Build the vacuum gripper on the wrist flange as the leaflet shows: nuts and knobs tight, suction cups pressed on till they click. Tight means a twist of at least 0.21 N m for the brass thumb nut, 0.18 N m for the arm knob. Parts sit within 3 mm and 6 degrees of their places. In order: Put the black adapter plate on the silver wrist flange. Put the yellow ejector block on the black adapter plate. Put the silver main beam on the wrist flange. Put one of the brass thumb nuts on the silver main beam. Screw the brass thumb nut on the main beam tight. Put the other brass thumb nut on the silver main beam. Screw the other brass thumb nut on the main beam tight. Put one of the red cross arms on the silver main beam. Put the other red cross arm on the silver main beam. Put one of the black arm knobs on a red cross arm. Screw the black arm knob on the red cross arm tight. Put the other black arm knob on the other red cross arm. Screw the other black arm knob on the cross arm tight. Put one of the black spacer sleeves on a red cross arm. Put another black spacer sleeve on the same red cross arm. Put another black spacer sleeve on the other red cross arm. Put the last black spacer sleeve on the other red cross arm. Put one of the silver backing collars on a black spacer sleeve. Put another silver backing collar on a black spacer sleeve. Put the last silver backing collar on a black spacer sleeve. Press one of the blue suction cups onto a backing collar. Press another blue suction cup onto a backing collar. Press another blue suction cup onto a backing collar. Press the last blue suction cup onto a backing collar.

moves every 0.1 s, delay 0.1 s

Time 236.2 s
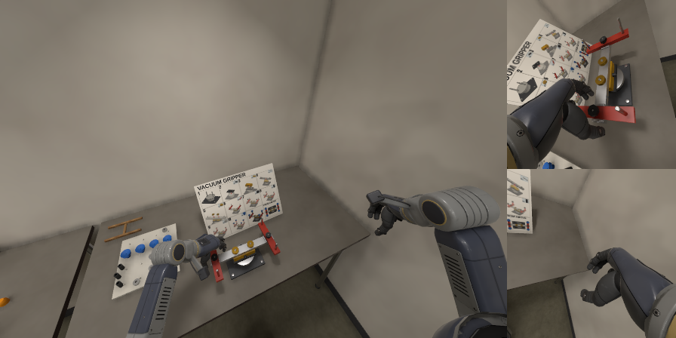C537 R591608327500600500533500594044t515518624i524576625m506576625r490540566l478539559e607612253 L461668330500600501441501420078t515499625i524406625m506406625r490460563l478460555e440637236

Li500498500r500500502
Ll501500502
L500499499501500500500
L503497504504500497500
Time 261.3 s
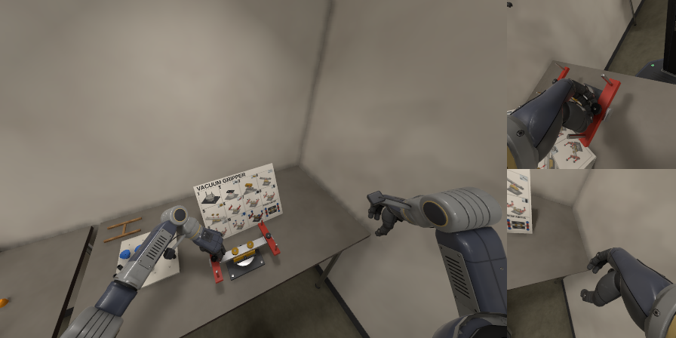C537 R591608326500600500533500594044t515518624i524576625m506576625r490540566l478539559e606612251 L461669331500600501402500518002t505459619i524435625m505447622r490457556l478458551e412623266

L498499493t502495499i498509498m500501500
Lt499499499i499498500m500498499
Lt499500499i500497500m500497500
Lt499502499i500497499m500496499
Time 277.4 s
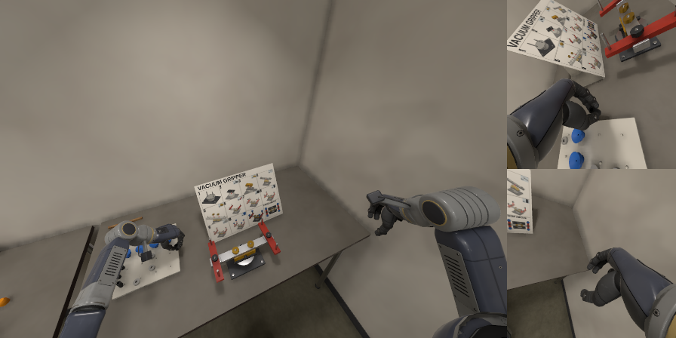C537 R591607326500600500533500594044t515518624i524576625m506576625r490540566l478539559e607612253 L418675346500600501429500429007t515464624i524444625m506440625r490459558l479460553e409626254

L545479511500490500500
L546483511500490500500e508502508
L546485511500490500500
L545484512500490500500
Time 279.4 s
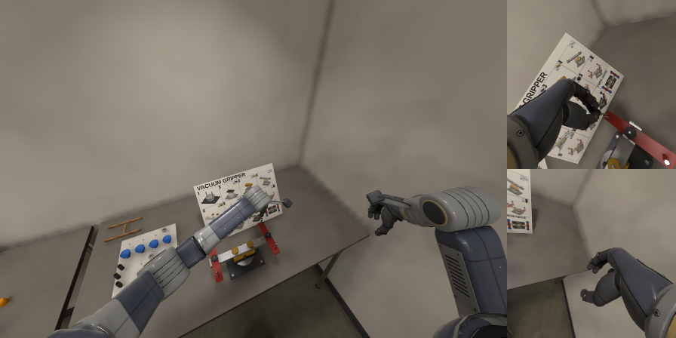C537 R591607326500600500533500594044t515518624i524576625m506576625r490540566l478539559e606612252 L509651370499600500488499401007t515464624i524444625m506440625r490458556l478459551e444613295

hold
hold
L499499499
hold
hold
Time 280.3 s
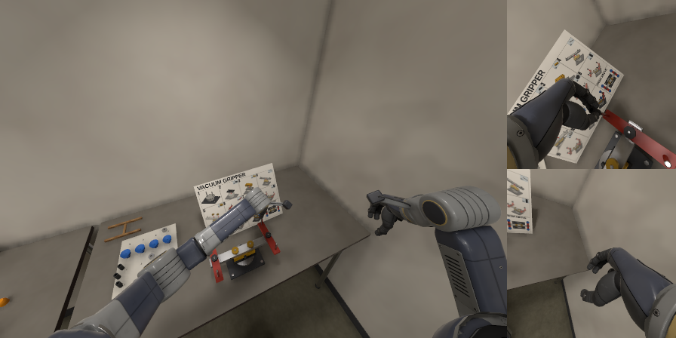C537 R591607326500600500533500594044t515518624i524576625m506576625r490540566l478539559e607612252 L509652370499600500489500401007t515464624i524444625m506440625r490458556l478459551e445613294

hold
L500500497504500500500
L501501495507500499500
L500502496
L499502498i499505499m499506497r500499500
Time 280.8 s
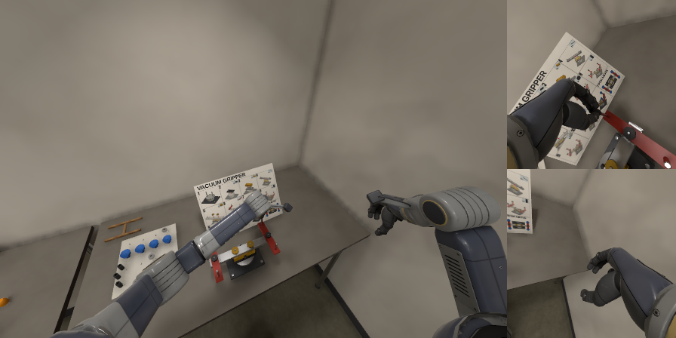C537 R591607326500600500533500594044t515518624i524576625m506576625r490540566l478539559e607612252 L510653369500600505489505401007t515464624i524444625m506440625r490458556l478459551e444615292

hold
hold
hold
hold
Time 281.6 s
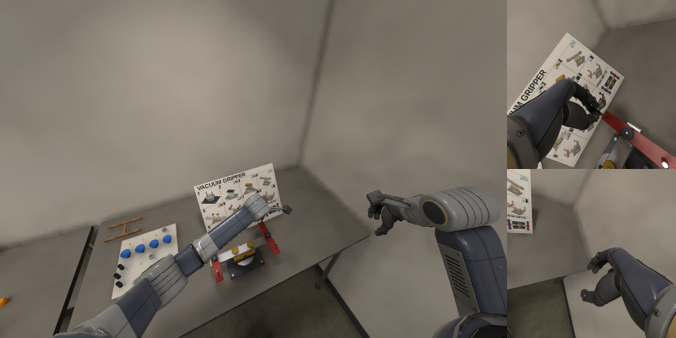C537 R591607326500600500533500594044t515518624i524576625m506576625r490540566l478539559e607612252 L510654369502600506489506401007t515464624i524444626m506441625r490457556l478459551e443616291

L499503499
L498503499
L498502498
hold
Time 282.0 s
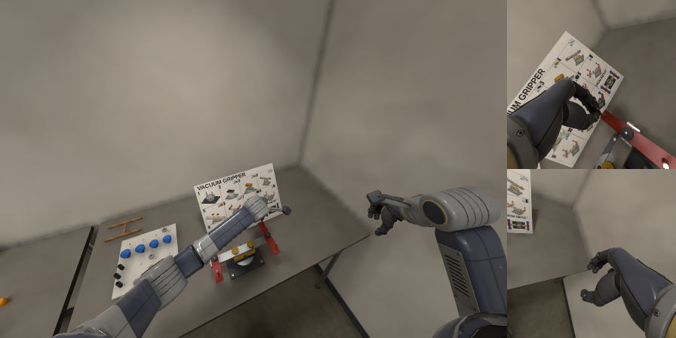C537 R591607326500600500533500594044t515518624i524576625m506576625r490540566l478539559e607612252 L510655369502600506489506401007t515464624i524444626m506441625r490457556l478459551e443616291

hold
L499505499e499498502
L500510499
L500513499
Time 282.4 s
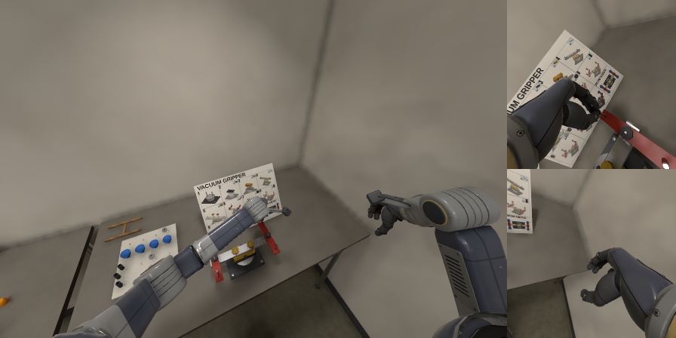C537 R591607326500600500533500594044t515518624i524576625m506576625r490540566l478539559e607612252 L510657369502600506489506401007t515464624i524444626m506441625r490457556l478459551e443616291

L500515499
L500514499
L499513499
L499509499
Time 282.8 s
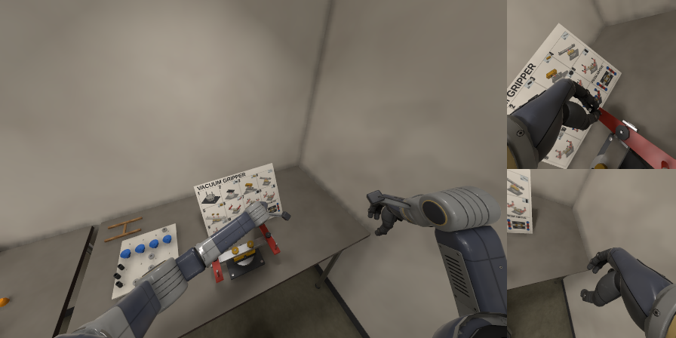C537 R591607326500600500533500594044t515518624i524576625m506576625r490540566l478539559e607612252 L510663369502600505489506401007t515464624i524444626m506441625r490457556l478459551e444617290

L499506499t500490497i499505498m500505498
hold
L499500499
hold
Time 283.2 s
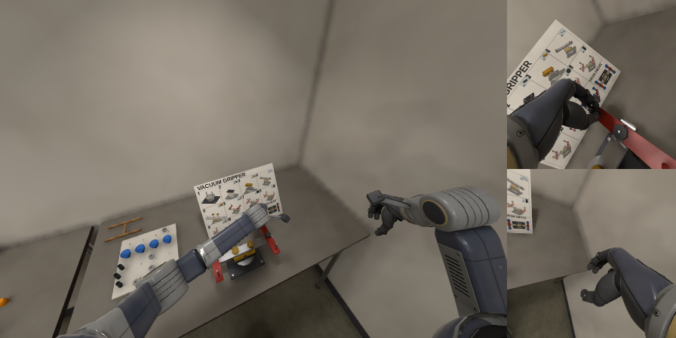C537 R591607326500600500533500594044t515518624i524576625m506576625r490540566l478539559e607612252 L510666369502600505489506401006t514464624i524445626m506441625r490457556l478459551e444618289

hold
Lt500495498i499502499m500503499
Lt501500500i500501500m500501500
Lt500501500i500499500m500498500
Lt500502500i500497500m500497500
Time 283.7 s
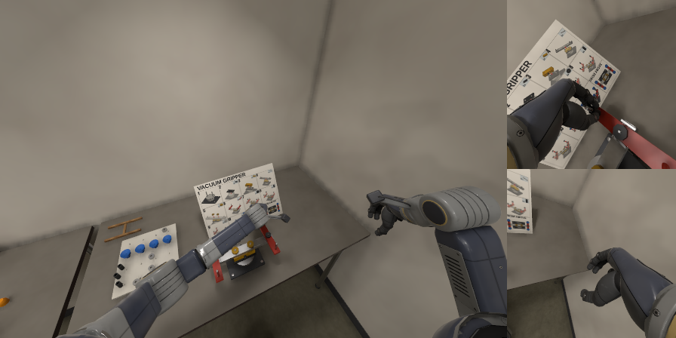C537 R591607326500600500533500594044t515518624i524576625m506576625r490540566l478539559e607612252 L510666369502600506489506401008t514466624i524444626m506440625r490457556l478459551e444618289

Lt500503500i500496500m500496500
Lt500507500i500489500m500492500r500501502l500501501
Lt500508500i500489500r500503503l501503503
Lm501496500r500502506l501502505
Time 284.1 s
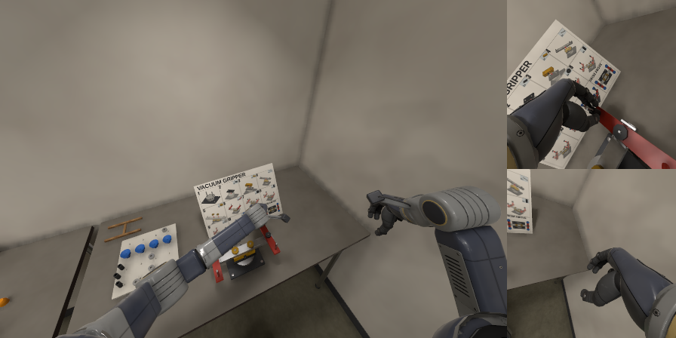C537 R591607326500600500533500594044t515518624i524576625m506576625r490540566l478539559e607612252 L510666369502600506489506401018t514470625i524439626m506435625r490458556l478459551e444618289

Lr500501504
Lt501501500l500500502
L499495499r500500502l500500502
L499488498r500500502
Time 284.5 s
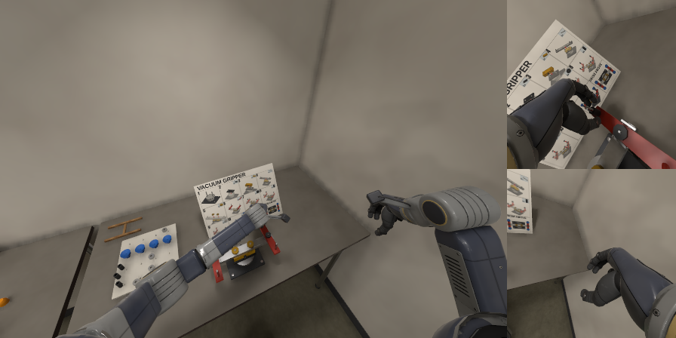C537 R591607326500600500533500594044t515518624i524576625m506576625r490540566l478539559e607612252 L510666369502600506489506401029t515475624i524431626m506431625r490460562l479461556e444618289

L498477498r500500502l501500502
L498465498r500500502l501500502
L493457497r500500502
L483455493e487493506
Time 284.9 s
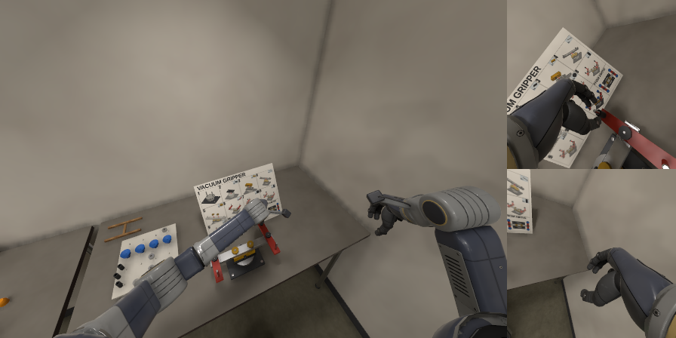C537 R591607326500600500533500594044t515518624i524576625m506576625r490540566l478539559e607612252 L510656369502600506489506401029t515475624i524431626m507431625r490460564l479461559e443617291

L471464488r500500501e479498499
L460481484499500500500
L453496482
L451505482
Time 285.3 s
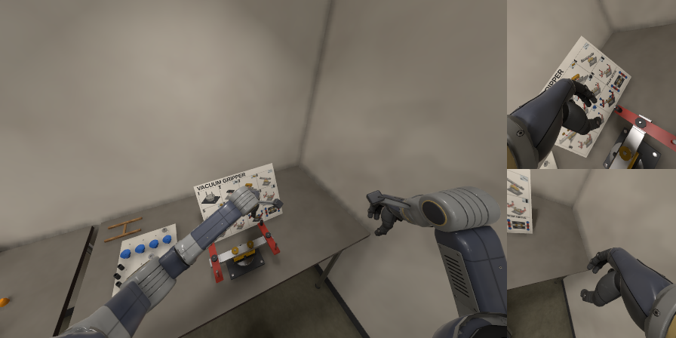C537 R591608326500600500533500594044t515518624i524576625m506576625r490540566l478539559e606612252 L498642364502600506489506401029t515475624i524431626m507431625r490460566l479461559e435617289

L451510481499500501500
L451512482e480516465
L451512482499500501500
L452512482
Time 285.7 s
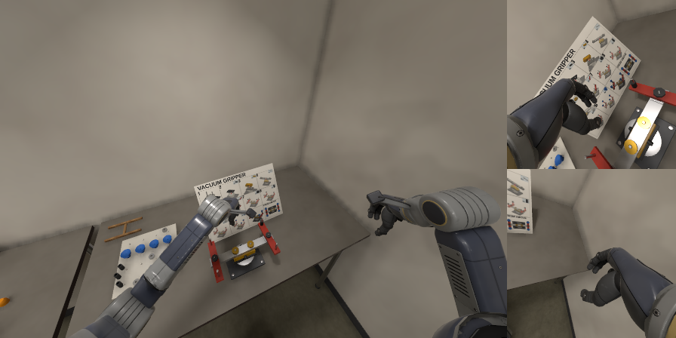C537 R591608326500600500533500594044t515518624i524576625m506576625r490540566l478539559e607612252 L477645357502600505489505401029t515475624i524431626m507431625r490460566l479461559e425626274

L453513482499500500500
L453513481
L453513480499500501500
L453513481
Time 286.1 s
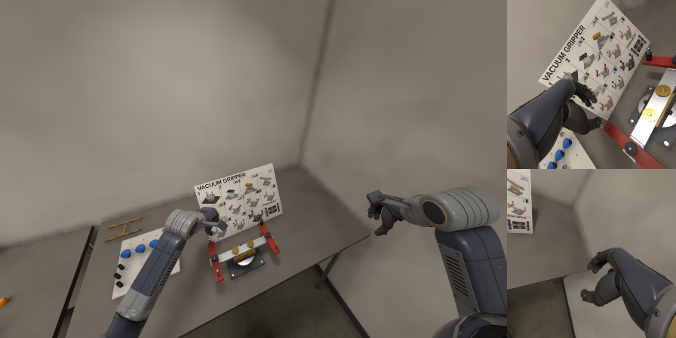C537 R591608326500600500533500594044t515518624i524576625m506576625r490540566l478539559e607612252 L456651350501600504489504401029t515475624i524431626m507431625r490460566l479461559e424632256

L452513482e508506474
L450512482499500500500e508504479
L450512481e510503483
L451512480
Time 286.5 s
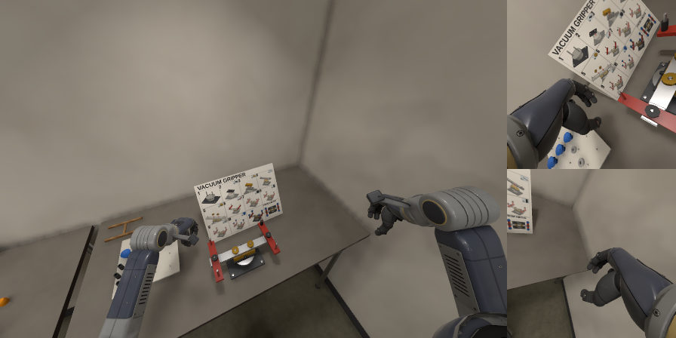C537 R591607327500600500533500594044t515518624i524576625m506576625r490540566l478539559e607612253 L435656342501600503489503401029t515475624i524431626m507431625r490460566l479461559e429635243

L452512480499500501500
L453513482
L453513483
L452512483499500501500
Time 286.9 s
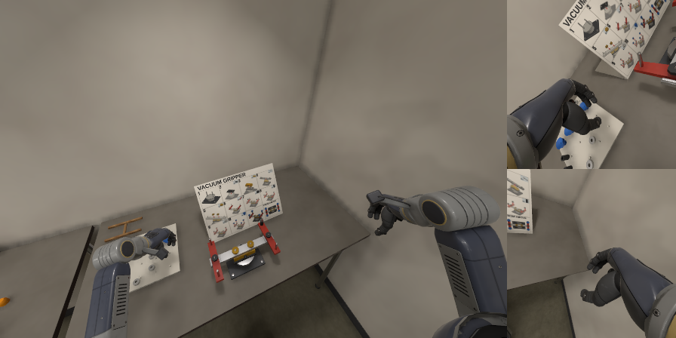C537 R591608327500600500533500594044t515518624i524576625m506576625r490540566l478539559e607612253 L414662334501600502489502401029t515475624i524431626m507431625r490460566l479461559e432636239

L452511483
L451510483499500500500
L452510482e477494497
L454511481
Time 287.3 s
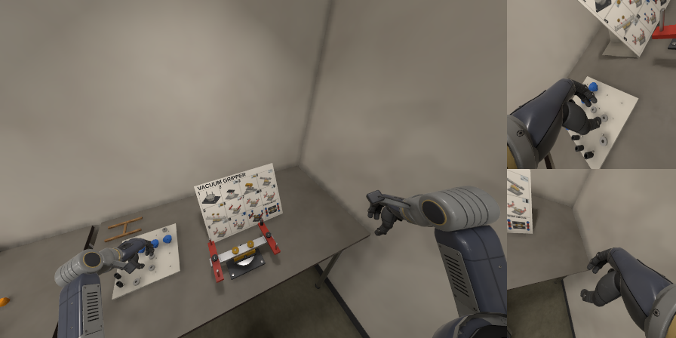C537 R591608327500600500533500594044t515518624i524576625m506576625r490540566l478539559e607612253 L393667327500600501489501401029t515475624i524431626m507431625r490460566l479461559e427635238

L456514481
L458516482499500501500
L465518485
L474520489
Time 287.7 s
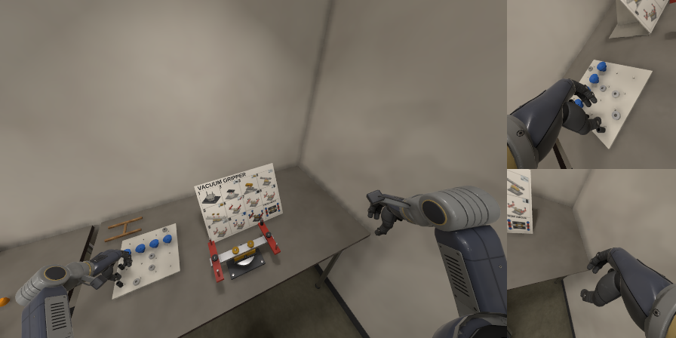C537 R591607327500600500533500594044t515518624i524576625m506576625r490540566l478539559e607612253 L373673319500600500489500401029t515475624i524431626m507431625r490460566l479461559e418632237

L484520493
L493516496
L498510498
L501504499
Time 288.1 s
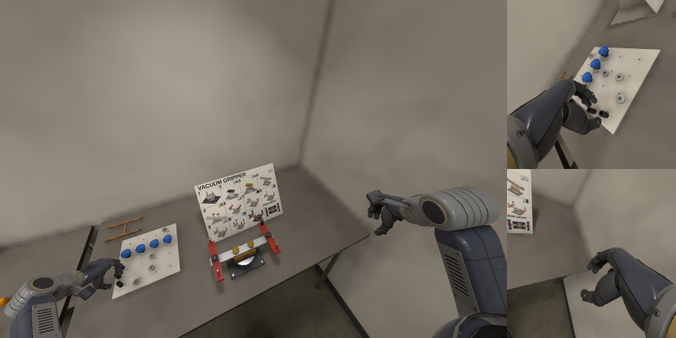C537 R591607327500600500533500594044t515518624i524576625m506576625r490540566l478539559e607612253 L366682316500600500489500401029t515475624i524431626m507431625r490460566l479461559e414630238

L501501499
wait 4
L501499499
hold
L501500499
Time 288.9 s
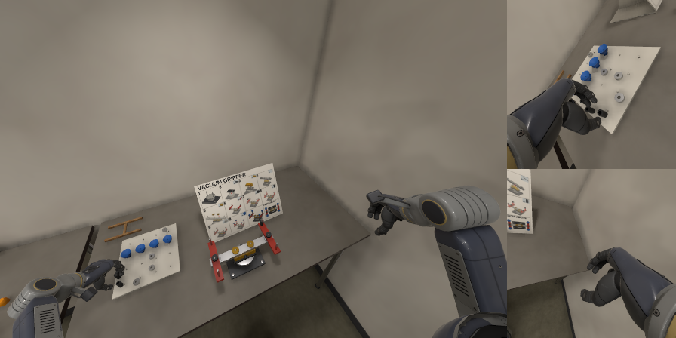C537 R591607327500600500533500594044t515518624i524576625m506576625r490540566l478539559e607612253 L366683316500600500489500401029t515475624i524431626m507431625r490460566l479461559e415631238

hold
hold
L500505499
L500511498
L501513498
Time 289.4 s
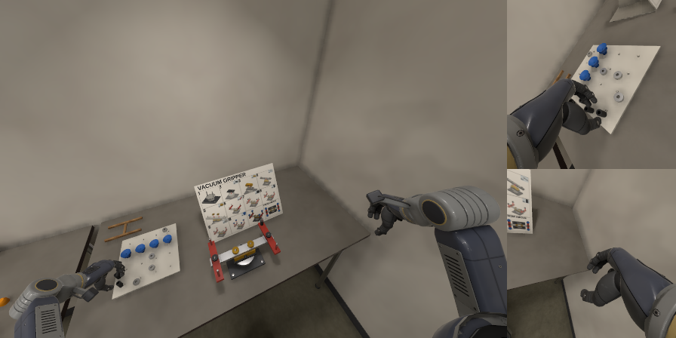C537 R591607327500600500533500594044t515518624i524576625m506576625r490540566l478539559e607612253 L366685316500600500489500401029t515475624i524431626m507431625r490460566l479461559e415631238

L501511499
L500509499
L500507499
L500503499
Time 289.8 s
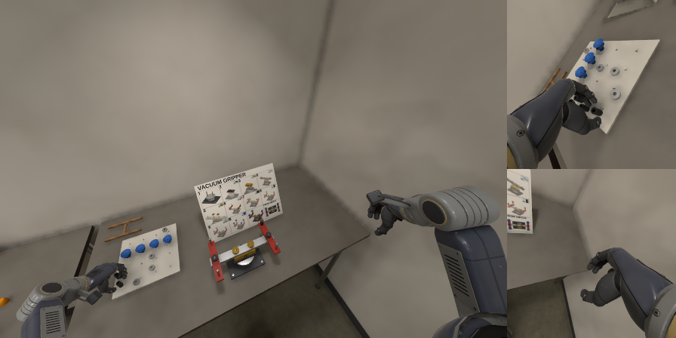C537 R591607327500600500533500594044t515518624i524576625m506576625r490540566l478539559e607612253 L366690316500600500489500401029t515475624i524431626m507431625r490460566l479461559e415631238

hold
hold
Lt500495500i500507500m500504500
hold
Lt500495500i500507499m500505500
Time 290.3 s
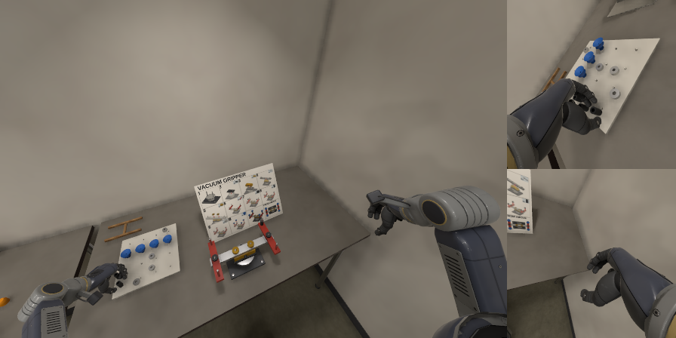C537 R591607327500600500533500594044t515518624i524576625m506576625r490540566l478539559e607612253 L366690316500600500489500401027t515474625i524432626m507432625r490460566l479461559e415631239

Lt500495500i500507499m500505500
Lm500505500
Lt500495500i499504500m500505500
Lt499500500i499500500m500505500
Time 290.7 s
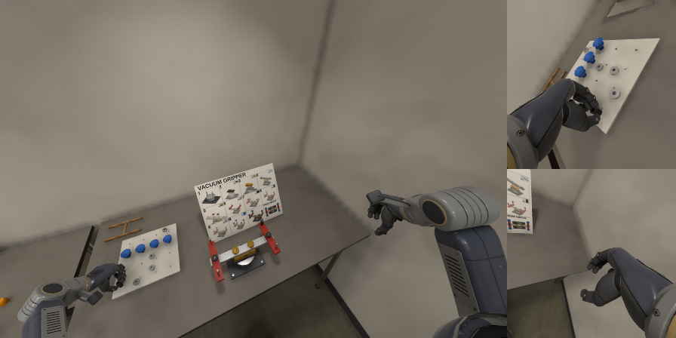C537 R591607327500600500533500594044t515518624i524576625m506576625r490540566l478539559e607612253 L366690316500600500489500401013t515468625i524442625m507439625r490460566l479461559e415631239

Lt500498499i499501500m499500500
Lt501493498i499503499m500501499r500500499l500500499
Lr500500497l500500497
Lt500495499
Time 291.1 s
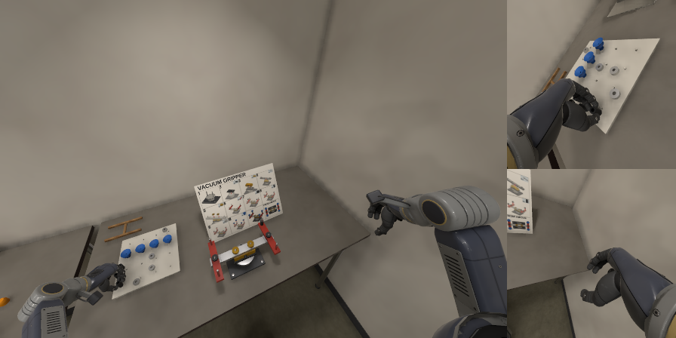C537 R591607327500600500533500594044t515518624i524576625m506576625r490540566l478539559e607612253 L366690316500600500489500401010t515467624i523442626m506441625r490460566l479461559e415631239

Lt500494499i500504499m500502499r500500497l501500497
Lt501493498i500505498r500500497
Lm499503499l501499498
Lt501492498i499505499r500500497l500499498
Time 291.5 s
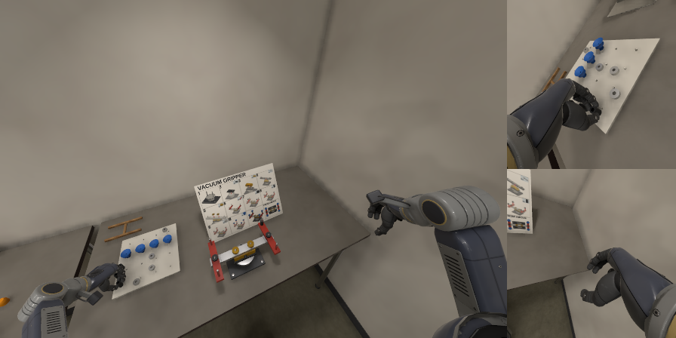C537 R591607327500600500533500594044t515518624i524576625m506576625r490540566l478539559e607612253 L366690316500600500489500401009t515466624i524442625m507441625r490460562l479461556e415631239

L501495499l500499498
L501488500
L506480501i499505498r500499498l500499498e502500495
L516475502
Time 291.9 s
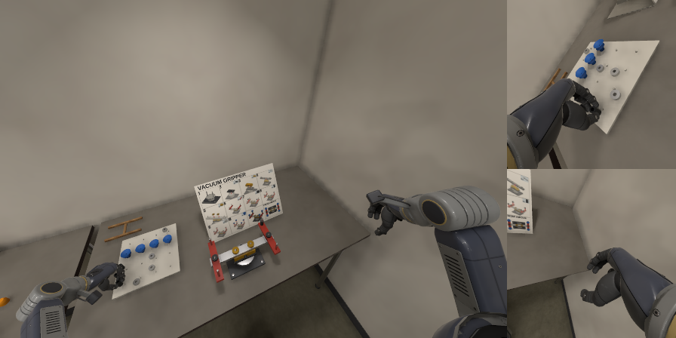C537 R591607327500600500533500594044t515518624i524576625m506576625r490540566l478539559e607612253 L366688316500600500489500401007t515465624i524443626m506442625r490460559l479460553e416631238

L528475503
L539477504m500503499r500499499l500499499
L546481505t501491497i499505498
L548484506t501490497i498506498m500504498r499499499
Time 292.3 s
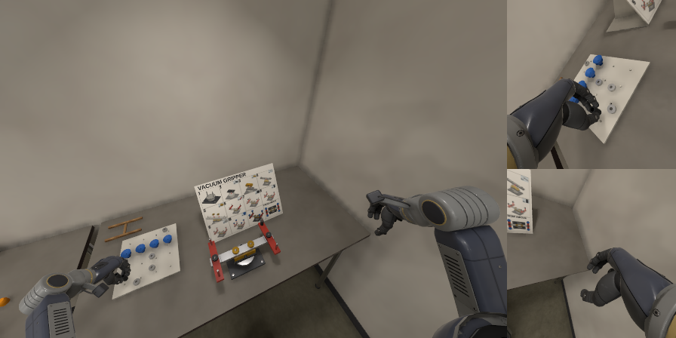C537 R591607327500600500533500594044t515518624i524576625m506576625r490540566l478539559e607612253 L377678318499600500489500401007t515465624i524443625m506442625r490459557l478459551e423634236

L548485506r499499499
L547485507r500499499
L547486507i499507498
L548487507
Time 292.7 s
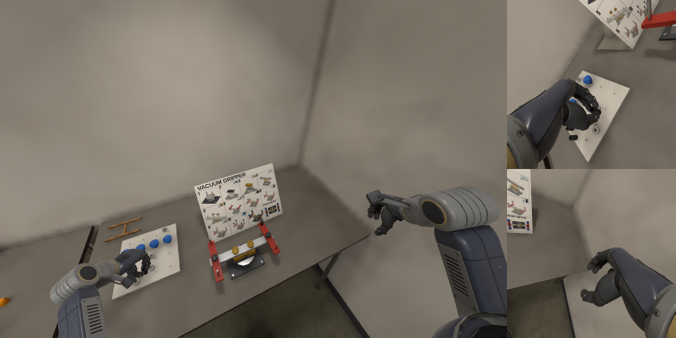C537 R591608327500600500533500594044t515518624i524576625m506576625r490540566l478539559e607612253 L398671321499600500489500401007t515465624i523443625m506443624r490458556l478458551e438637236

L549488507
L549487506
L549487505
L548487506
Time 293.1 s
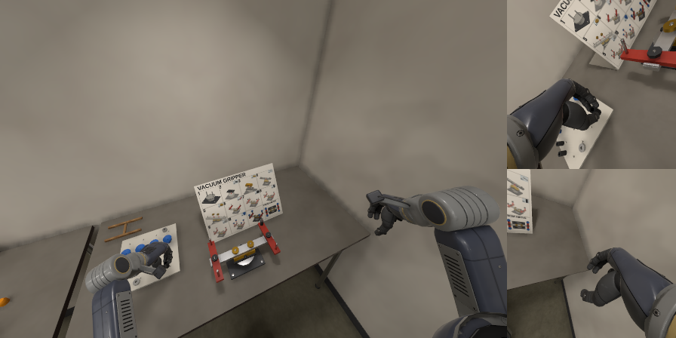C537 R591608327500600500533500594044t515518624i524576625m506576625r490540566l478539559e607612253 L420665324499600500489500401007t515465624i524443625m506443624r490458556l478458551e450637235

L548487506e511499496
L548486506e505499497
L547486507
L547487508
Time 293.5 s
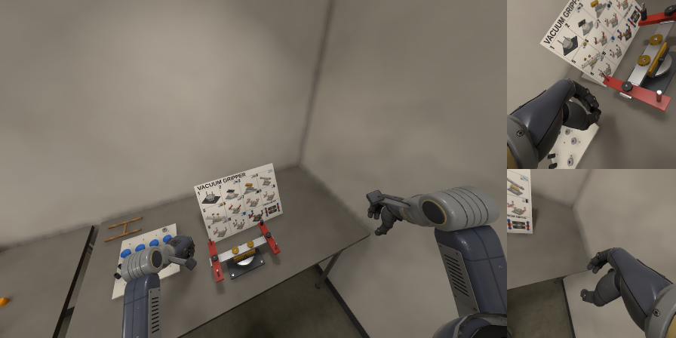C537 R591608327500600500533500594044t515518624i524576625m506576625r490540566l478539559e607612253 L441659327499600500489500401007t515465624i524443625m506443624r490458556l478458551e455637232

L546487507
L545488506
L545488506
L547487507t500490497m500503499
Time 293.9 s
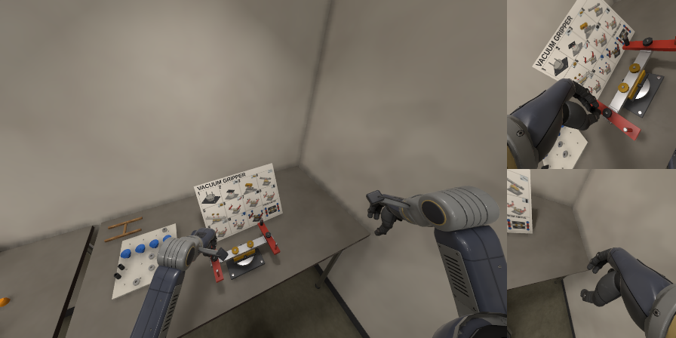C537 R591608327500600500533500594044t515518624i524576625m506576625r490540566l478539559e607612253 L462654330499600500488500401006t515465624i524443625m506443624r490458556l478458551e436637239

L549487508
L550487508
L551487507e506482556
L550486505e514481552
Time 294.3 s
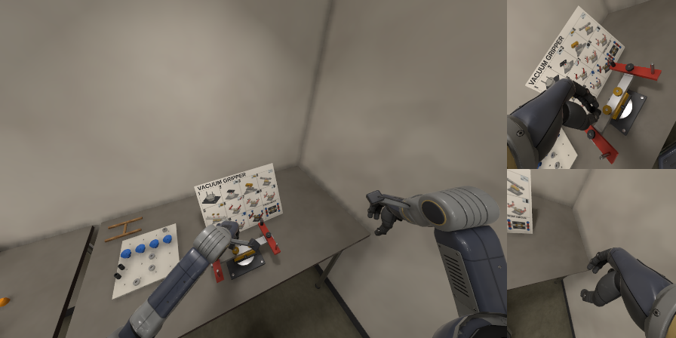C537 R591608327500600500533500594044t515518624i524576625m506576625r490540566l478539559e607612252 L484649334499600500489500401007t515464624i524443625m506442625r490458556l478458551e427631262

L549487505
L548489506
L547494506
L545501505t500492498
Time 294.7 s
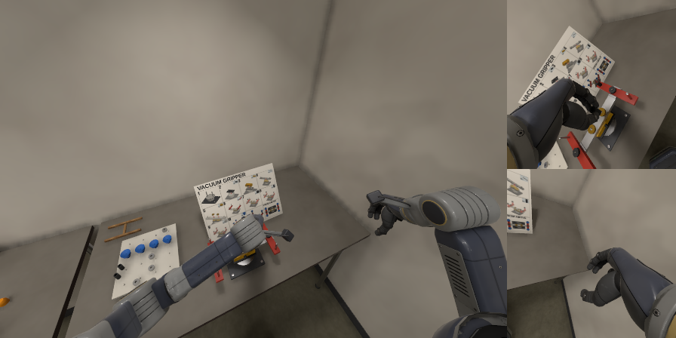C537 R591608326500600500533500594044t515518624i524576625m506576625r490540566l478539559e607612252 L505643337499600500489499401007t515464624i524443625m506442625r490458556l478458551e436623282

L537510504t500491497
L524518502e514495505
L511521501
L502518500
